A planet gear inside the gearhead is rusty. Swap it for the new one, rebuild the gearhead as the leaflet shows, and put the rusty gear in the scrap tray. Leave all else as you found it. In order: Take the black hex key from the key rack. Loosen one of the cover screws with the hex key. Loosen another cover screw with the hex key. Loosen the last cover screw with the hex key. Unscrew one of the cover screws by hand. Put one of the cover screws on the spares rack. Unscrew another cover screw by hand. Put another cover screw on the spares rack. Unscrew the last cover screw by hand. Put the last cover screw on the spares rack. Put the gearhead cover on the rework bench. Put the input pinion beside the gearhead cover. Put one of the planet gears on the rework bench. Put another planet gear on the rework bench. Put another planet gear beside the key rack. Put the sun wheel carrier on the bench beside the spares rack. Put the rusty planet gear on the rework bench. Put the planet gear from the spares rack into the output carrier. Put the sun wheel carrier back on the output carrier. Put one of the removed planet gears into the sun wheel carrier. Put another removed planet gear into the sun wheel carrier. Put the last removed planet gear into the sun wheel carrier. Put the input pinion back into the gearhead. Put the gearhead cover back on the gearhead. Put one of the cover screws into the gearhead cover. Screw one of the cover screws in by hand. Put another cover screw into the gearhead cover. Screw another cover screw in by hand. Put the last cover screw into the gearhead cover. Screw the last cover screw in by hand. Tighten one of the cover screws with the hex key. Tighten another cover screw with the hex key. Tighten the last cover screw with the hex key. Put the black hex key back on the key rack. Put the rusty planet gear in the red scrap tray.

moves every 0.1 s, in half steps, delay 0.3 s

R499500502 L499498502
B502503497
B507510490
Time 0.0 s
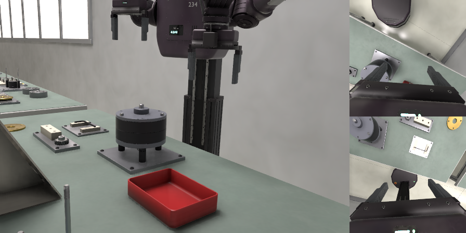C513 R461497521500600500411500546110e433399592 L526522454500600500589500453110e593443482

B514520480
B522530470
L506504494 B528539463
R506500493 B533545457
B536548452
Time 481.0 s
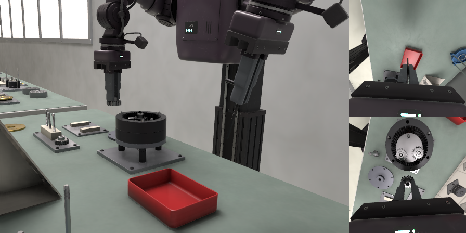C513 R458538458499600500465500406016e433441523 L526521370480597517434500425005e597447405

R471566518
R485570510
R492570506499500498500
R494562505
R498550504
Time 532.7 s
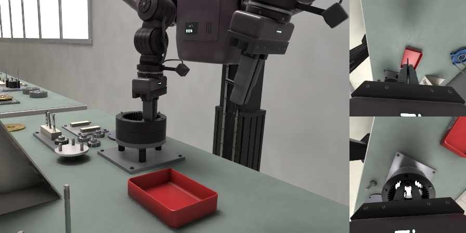C513 R486552443500600500466500406016e448452500 L526521370481597517434500425005e597447405

R502488503
R501488502
R500486503
R500486503
R500486503
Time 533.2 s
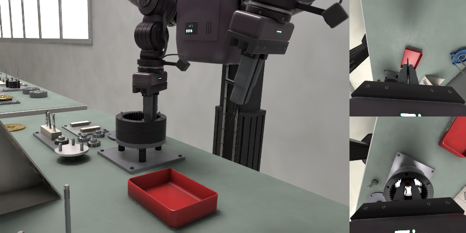C513 R486549443500600500465500406016e448450501 L526521370481597517434500425005e597447405

R500486503
R500486503
R500488503
R500488503
R501488504
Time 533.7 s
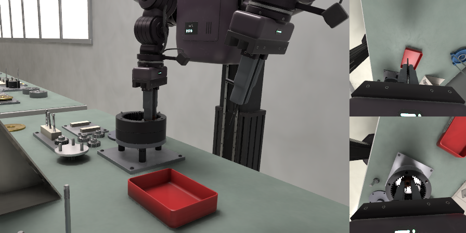C513 R486546443500600500465500406016e448448501 L526521370481597517434500425005e597447405

R501488504
R501488504
R501486504
R500486503
R500486503
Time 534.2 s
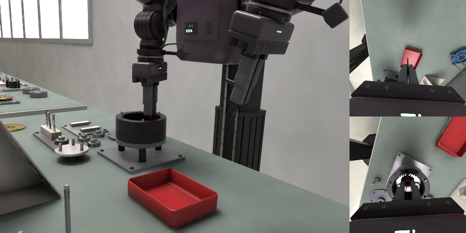C513 R486543443500600500465500406016e448447502 L526521370481597517434500425005e597447405

R501486502
R502486503
R501490504
hold
R500498503
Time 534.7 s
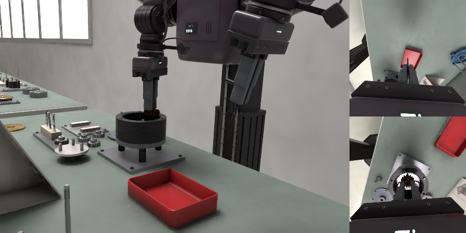C513 R486540443500600500465500406016e448445503 L526521370481597517434500425005e597447405

hold
hold
R487496516498506501500
R471496528498514501500
R454494542500522500500
R443494553500528500500e463482547
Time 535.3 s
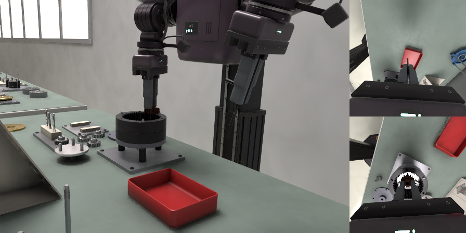C513 R486539444500600500465500406016e448445503 L526521370481597517434500425005e597447405

R438494557500530500500e467470552
R440494556501530502500
R443504553501528502500
R443516551500526500500
R446530548500522500500
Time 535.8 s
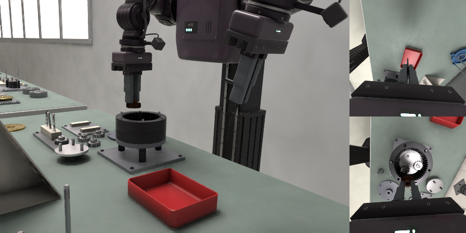C513 R471538456500600500444499417016e438441515 L526520370481597517434500425005e597446405

R451546544500518500500e478522536
R468562531500512500500
R487570516
R496574508e492554486
R498572504
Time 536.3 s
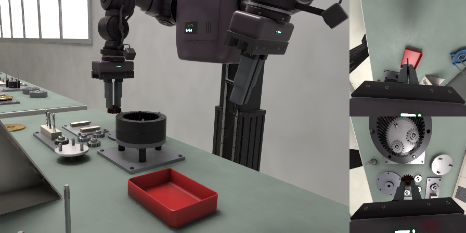C513 R458545467500600500428500430016e429445528 L526521370481597517434500425005e597447405

R500558503
R500542503
R500530503
R500520503
hold
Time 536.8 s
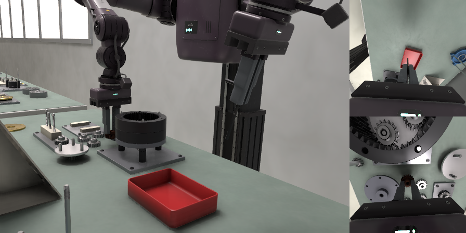C513 R456565469499600500427500432016e427457526 L526521370481597517434500425005e597446405

hold
hold
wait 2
R500500503
R500504503
hold
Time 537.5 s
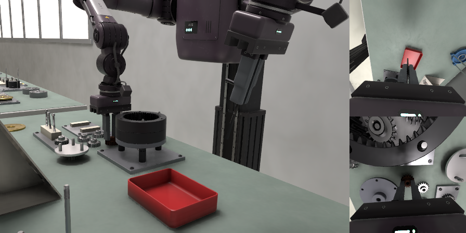C513 R456569469499600500427500432016e427460525 L526521370481597517434500425005e597446405

R502502503
R502502503
R501504504
R500504503
R500498503
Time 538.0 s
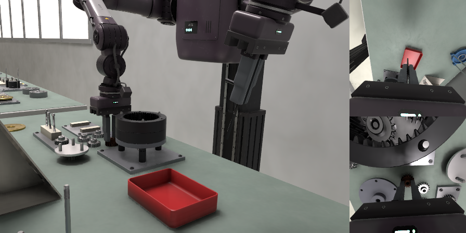C513 R456570469499600500427500432016e427461525 L526521370481597517434500425005e597446405

hold
hold
hold
hold
hold
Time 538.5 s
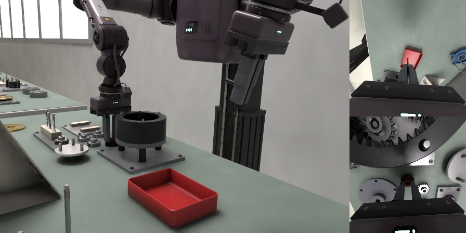C513 R456570469499600500427500432016e427461525 L526521370481597517434500425005e597446405

R500498503500500500515
R500498503500500500507
hold
hold
hold
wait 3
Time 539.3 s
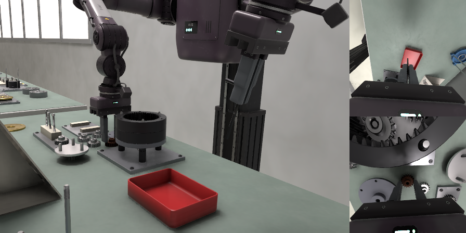C513 R456570469499600500427500432031e427461525 L526521370481597517434500425005e597446405

R501490504
R500480503
R496468501
R489462499500498500504
R469466494500496500500
R450472489499494498500
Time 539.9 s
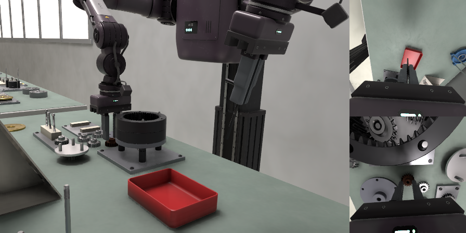C513 R456568469499600500427500432023e427460525 L526521370481597517434500425005e597446405

R442472488499492498500
R442472488500490500500
R442476488500490500500e505480496
R442480488500492500500
R441492491500494500500
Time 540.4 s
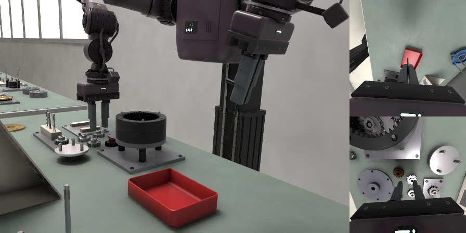C513 R446559466500600500430500429027e426455529 L526521370481597517434500425005e597446405

R439506495500496500500
R438512496498496501500
R442512495498496501500
R466518499
R490522503
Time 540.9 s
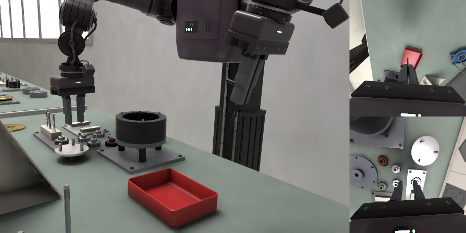C513 R429556462501600500435501424027e427452529 L526521370480597517434500425005e597446405

R500520503
R501514502
hold
hold
hold
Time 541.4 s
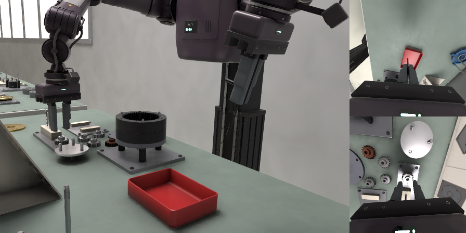C513 R421561462500600500437500423027e427456527 L526521370481597517434500425005e597446405

R499500506500500500497
R498502507500500500507
R496506508
R498508507
R501510504
R501510504
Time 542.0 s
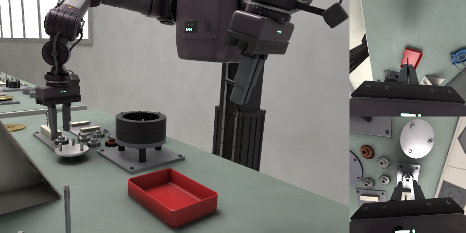C513 R421563462500600500437500423027e427456527 L526521370481597517434500425005e597446405

R500510503
R500510503
R501506502
hold
hold
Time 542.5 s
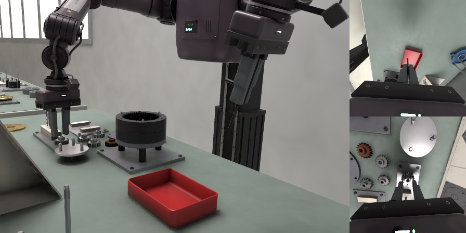C513 R421566462500600500437500423024e426458527 L526521370481597517434500425005e597446405

hold
R501500504
hold
hold
R500500503
R501502502
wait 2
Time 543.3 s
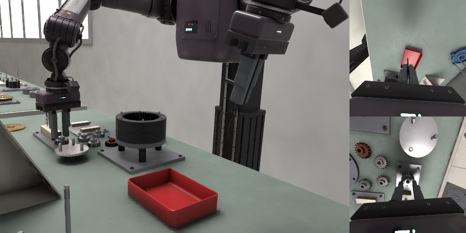C513 R421567462500600500437500423024e426459527 L526521370481597517434500425005e597446405

R500500503
hold
R501502504
hold
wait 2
R501498502
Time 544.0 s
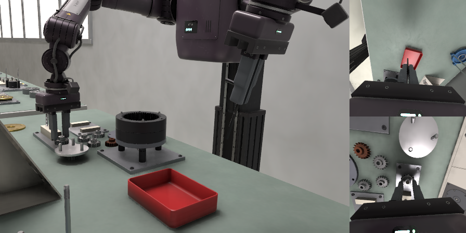C513 R421568462500600500437500423024e427459527 L526521370481597517434500425005e597446405

R503498500
R504500499
hold
hold
R500500503
hold
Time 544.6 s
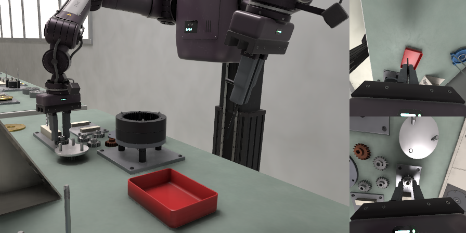C513 R421568462500600500437500423024e427460526 L526521370481597517434500425005e597446405

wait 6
R501498504
hold
hold
R501498502500500500476
hold
hold
R500498503
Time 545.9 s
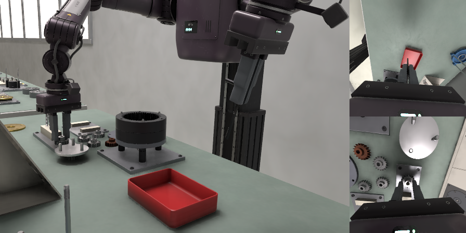C513 R421568462500600500437500423024e427460526 L526521370481597517434500425005e597446405

hold
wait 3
R501496504
R501492504
R500490503
R500490503
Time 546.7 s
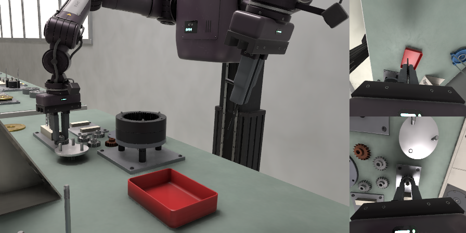C513 R421568462500600500437500423017e427460526 L526521370481597517434500425005e597446405

R500488503
R500488503
R501488504
R501488504
R501490502
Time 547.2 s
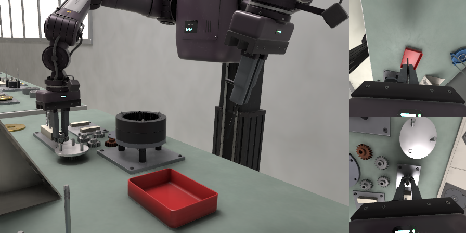C513 R421565462500600500437500423017e427458526 L526521370481597517434500425005e597446405

hold
hold
hold
R501480504
R501458504
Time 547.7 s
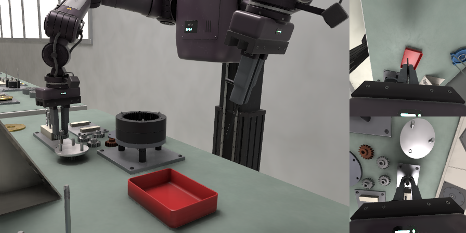C513 R421564462500600500437500423017e427457527 L526521370481597517434500425005e597446405

R504436502
R513424500500498500500
R537430491500494500500
R562444481500490500500e516468482
R574452477500488500500
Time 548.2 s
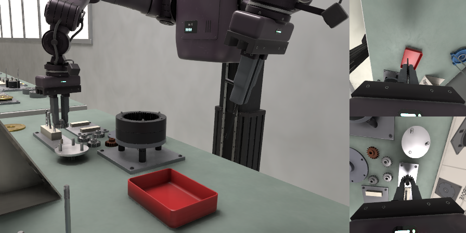C513 R422554461500600500437500422017e426453529 L526521370481597517434500425005e597446405

R572454478500488500500
R573454480499488498500
R573458480500488497500
R579474480502488499500
R585490481500488500500e528492455
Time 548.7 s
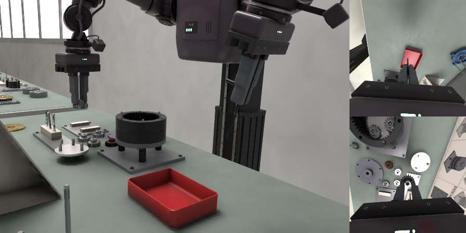C513 R439539456500600499445499417017e430444526 L526521370480597517434500425005e597447405

R586496480500488500500
R585496478500488500500
R586496480499488498500
R586496483499488498500
R586496483500488500500e543496455
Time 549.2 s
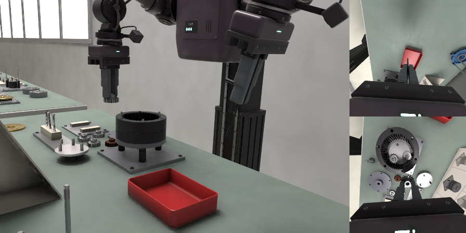C513 R459534450500600500454500411017e436441517 L526521370481597517434500425005e597446405

R582500483500490500500e552482456
R557510491500494500500
R526520497497496500500
R505522503
R498516504
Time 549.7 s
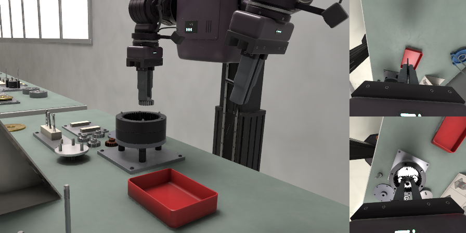C513 R482534444500600500464500407017e447439505 L526521370481597517434500425005e597446405

R500508503500500500500
R502500503
hold
hold
hold
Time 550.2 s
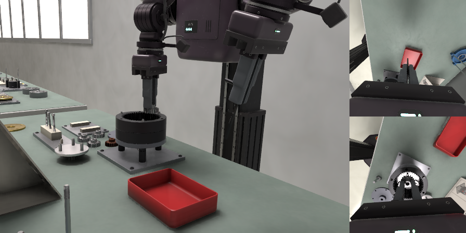C513 R486539444500600499465500406017e449442503 L526521370481597517434500425005e597446405

R500500503
R501504504
R502506503
R502508503
R501510504
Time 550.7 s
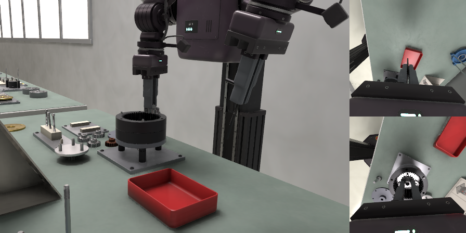C513 R486539443500600500465500406017e449442503 L526521370481597517434500425005e597446405

R500510503e506502495
R500508503
R500508503
R500508503
R500510503
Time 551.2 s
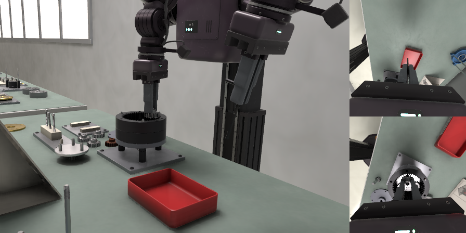C513 R486542443500600500466500406017e449443502 L526521370481597517434500425005e597446405

R500510503
R501508504
R501508504
R501510504
R500510503
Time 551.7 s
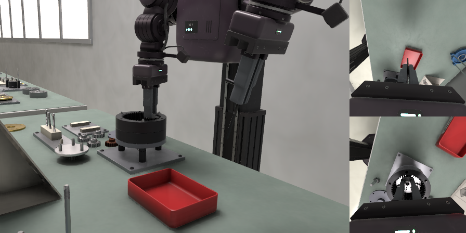C513 R486545443500600500465500406017e449444501 L526521370481597517434500425005e597446405

R500510503
R501508504
R501508504
R501510504
R501510502
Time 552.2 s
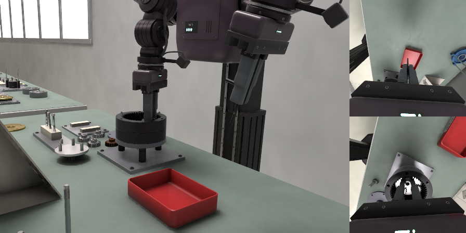C513 R486548444500600500465500406017e449446501 L526521370481597517434500425005e597446405

R501510502
R500510503
R500508503
R500508503
R501506504
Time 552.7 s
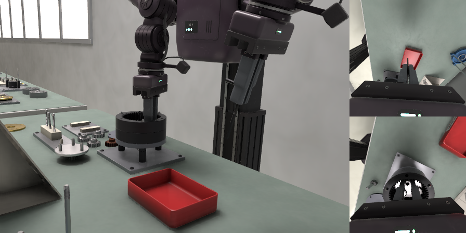C513 R486551443500600500465500406017e449448500 L526521370481597517434500425005e597446405

R501504504
R500502503
R500502503
R500502503
R501502504
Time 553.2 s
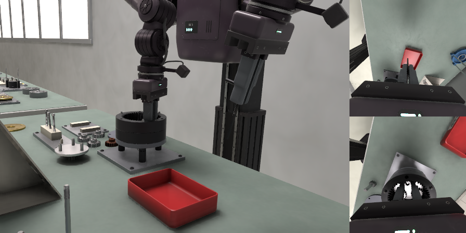C513 R486554443500600499465500406017e449450500 L526521370481597517434500425005e597446405

R501502504
R500502503
R500502503
R500498503
hold
hold
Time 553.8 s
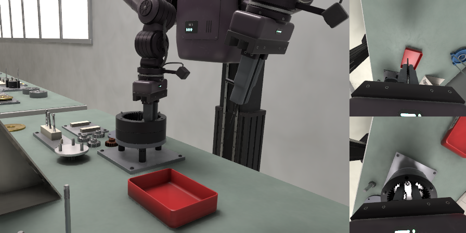C513 R486554444500600500465500406017e449450499 L526521370481597517434500425005e597446405

hold
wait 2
R501498504500500500514
R501498504500500500504
hold
R500494503
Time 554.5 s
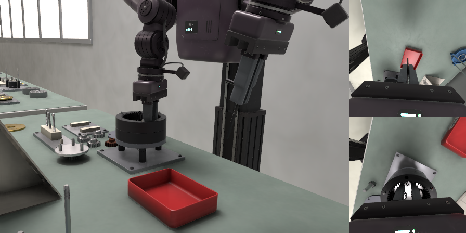C513 R486554443500600500465500406017e449450499 L526521370481597517434500425005e597446405

R500488503
R500480503
R501474504
R501466504
R500462503
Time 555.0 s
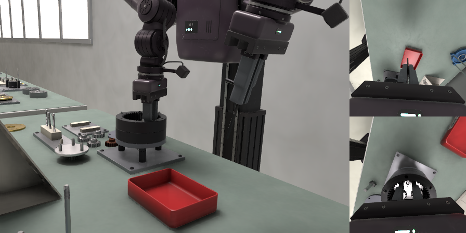C513 R486553444500600500465500406021e449450500 L526521370481597517434500425005e597446405

R500462503
R501468504
R500474503
R500482503
hold
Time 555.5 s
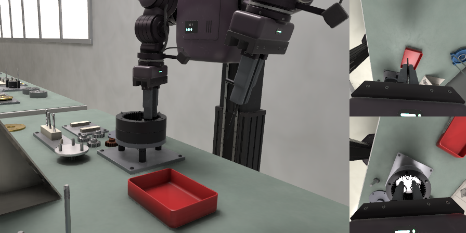C513 R486544444500600499466500406021e449445502 L526521370481597517434500425005e597446405

hold
hold
R495496504500494500500
R488494504500484500500
R480492503500476500500
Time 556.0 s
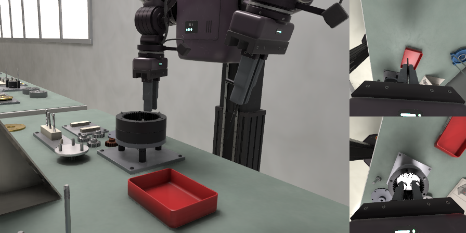C513 R486541444500600500465500406021e449443502 L526521370481597517434500425005e597446405

R475492504500470500500
R473490504500468500500
R473490504500468500503e500480510
R471490505500468500500
R474490506500466500500
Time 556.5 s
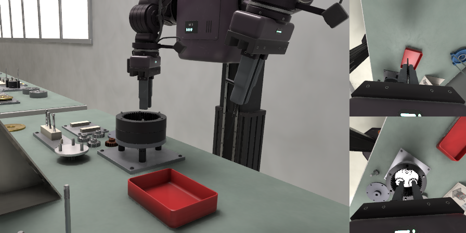C513 R482539444500600500482500402021e448441504 L526521370481597517434500425005e597446405

R474492506500466500500
R474492506500468500495
R473494504498468501500
R473498504498468501500
R473502504500468500500
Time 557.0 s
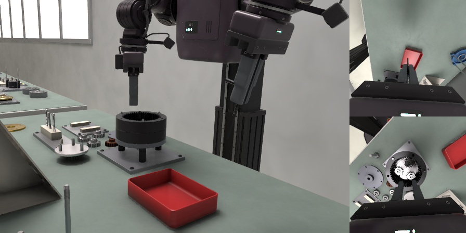C513 R475537444500600500510500401024e447436507 L526521370481597517434500425005e597446405

R471504505500468500500
R471504505500468500500
R471504505500468500500
R471504505500466500500
R474504506499466498500e506492501
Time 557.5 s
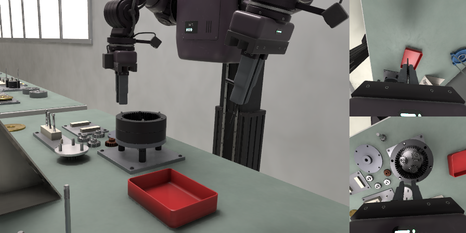C513 R467537444500600500541500409019e446434510 L526521370481597517434500425005e597446405

R473506504499468498500
R473506504498468501500
R471506505498468501500
R473506504500468500500
R471506505500468500500e498508497
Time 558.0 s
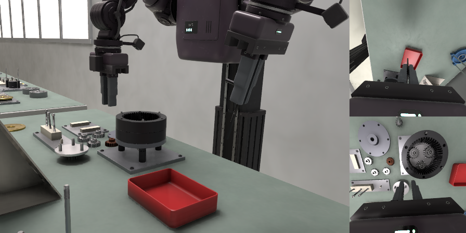C513 R459539445501600500567500426019e446432511 L526521370481597517434500425005e597446405

R473504504500468500500e490514500
R471504505500468500500e487518500
R471506505500468500500e487520500
R471508505498466501500e487520500
R473506504498466501500e487518500
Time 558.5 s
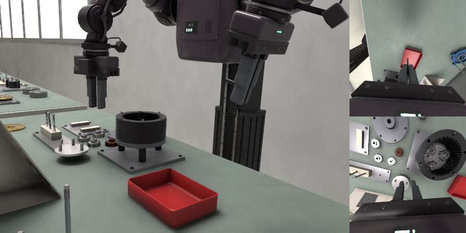C513 R451541445500600500588500453019e445432512 L526521370481597517434500425005e597446405

R472506507500468500500e489520499
R473508504500468500500e490522498
R474524503500468500500e491532495
R474540503500468500500e490540490
R474552506500468500500e487550490
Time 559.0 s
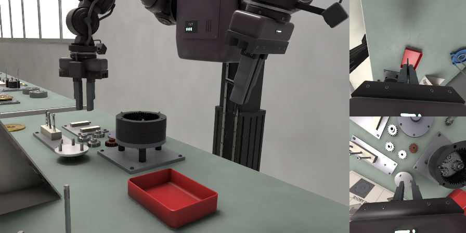C513 R442543445500600500599500483019e441436513 L526521370481597517434500425005e597446405

R475552504498470501500e487554493
R485546504498480501500e489550493
R497534502500492500500
R501524504
R502516503
